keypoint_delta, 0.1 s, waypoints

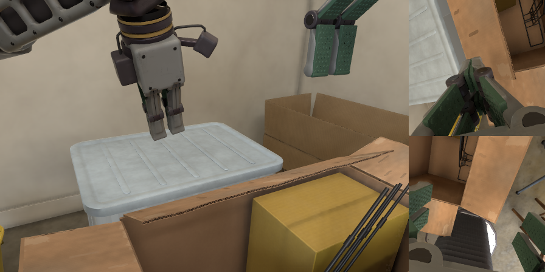R 149 49 236, 0 100 0, 46 0 -89, 112. L -56 156 435, 8 93 35, 42 29 -86, 0. Camera 881, 1 37 93, 100 -2 0

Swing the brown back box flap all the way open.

R500500500500499501500500501 L534546458502497509502496508
